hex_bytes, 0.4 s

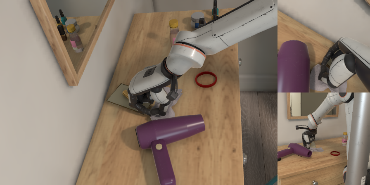R -93 751 659, -1 100 0, -93 -1 38, 0, tips 24 56 155, 28 72 157, 10 64 89, -14 61 80, -31 59 72. Camera 1664, -12 70 71, 98 17 0

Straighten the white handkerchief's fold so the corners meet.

800800800800800800F337E96FB8397D893183D7F17E48C48077DA8A88097D8869
